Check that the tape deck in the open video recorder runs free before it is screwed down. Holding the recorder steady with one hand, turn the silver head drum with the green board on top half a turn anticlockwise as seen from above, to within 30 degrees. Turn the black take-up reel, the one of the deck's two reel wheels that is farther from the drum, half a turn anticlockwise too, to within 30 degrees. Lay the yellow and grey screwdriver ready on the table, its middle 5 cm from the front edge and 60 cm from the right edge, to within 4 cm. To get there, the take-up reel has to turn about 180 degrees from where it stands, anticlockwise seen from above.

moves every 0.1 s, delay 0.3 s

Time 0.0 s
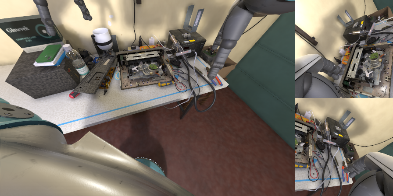C555 R539535301500600500546500589096t515488623i521606624m504606625e593494246 L447528332500600500454500411096t515512623i521394624m504394625e378521291

hold
Lt507496501i500497499m500499500
Lt537473501i501491496m500491499
Lt558443487i503475486m500478495
Lt551417467i505469479m500461482
Lt512411453i505470475m500464479
Lt487436462m500480487
Lt480466479i501496496m500493493
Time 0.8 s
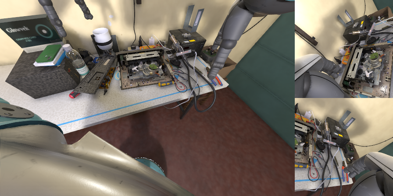C555 R539535301500600500546500589096t515488623i521606624m504606625e593494246 L447528332500600500454500411090t550490624i522386621m504384624e378521291

Lt488488493i501498498m500501501
Lt493501505i501508507m500525515
Lt490511513i502519515m501581514
Lt483518516i502528519m501605474
